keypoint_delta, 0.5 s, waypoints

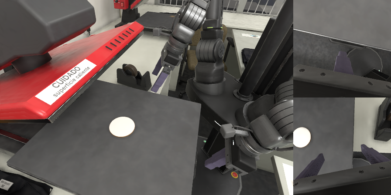R 46 377 543, -38 93 2, 6 1 100, 110. L 212 480 239, -32 94 12, 33 0 95, 0. Camera 599, 2 66 75, 100 -3 0

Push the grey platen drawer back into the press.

R513498523501501502502499502 L500500500502500504499500495
